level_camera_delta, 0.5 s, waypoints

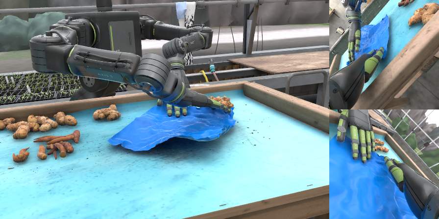R 65 285 698, 13 98 11, 75 -17 64, 29, tips 56 104 74, 27 141 99, 5 154 102, -17 143 99, -40 123 85. L 14 299 892, 1 100 -5, 0 5 100, 30, tips 55 -104 74, 26 -142 98, 4 -156 100, -17 -144 99, -39 -123 85. Camera 1181, -1 31 95, 100 5 0

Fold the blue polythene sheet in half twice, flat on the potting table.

R507524504500500500500t500500500i500500500m500500500r500500500 L500501501501501500498t500500501i501501501m500502503r500501501l500501501
